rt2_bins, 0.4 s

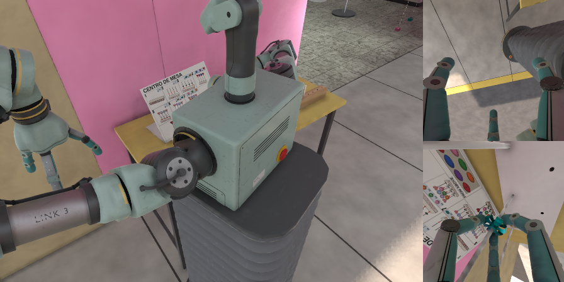R 494 -358 181, 53 -5 -85, -34 90 -27, 34, tips 0 -25 146, 21 12 145, -22 13 146. L 243 339 545, 0 0 -100, 0 -100 0, 142, tips 0 82 147, 71 -41 147, -71 -41 147. Base. Camera -284 442 988, 50 -56 -66, -77 -64 -4

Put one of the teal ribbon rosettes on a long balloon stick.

0 128 127 77 127 127 128 222 128 128 128 128 128 128 129 127 128 128 128 128 128 128 128 0 128 128 128 128 128 128 128 128 128 128 128 128
